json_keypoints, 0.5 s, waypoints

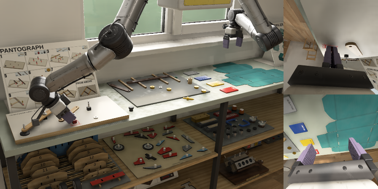R 165 -446 189, 0 0 -100, 0 -100 0, 94. L -45 619 45, -2 -59 -81, 100 -5 1, 4. Base. Camera -1130 929 600, 80 -47 -38, -50 -87 2
{"right": {"points": [165.0, -446.3, 309.2, 164.5, -389.1, 189.3, 164.8, -503.1, 189.1]}, "left": {"points": [-43.1, 690.5, 141.5, -33.1, 618.7, 45.1, -57.5, 620.0, 44.7]}, "base": [0.0, 0.0, 0.000]}

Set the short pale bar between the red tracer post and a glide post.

{"right": {"points": [165.1, -446.9, 309.3, 164.7, -389.8, 189.4, 164.9, -503.8, 189.3]}, "left": {"points": [-42.6, 689.9, 141.6, -26.5, 617.8, 45.3, -63.0, 619.6, 44.7]}, "base": [0.0, 0.1, 0.000]}
